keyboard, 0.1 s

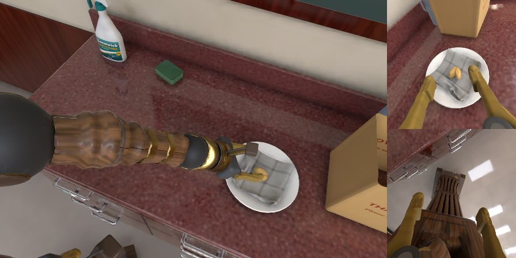R -147 432 -23, 0 100 -1, 39 -1 -92, 100. L 178 556 252, 77 62 17, 21 0 -98, 64. Camera 1574, 5 85 53, 100 -6 0

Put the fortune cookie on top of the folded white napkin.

L> a6 r8 s2
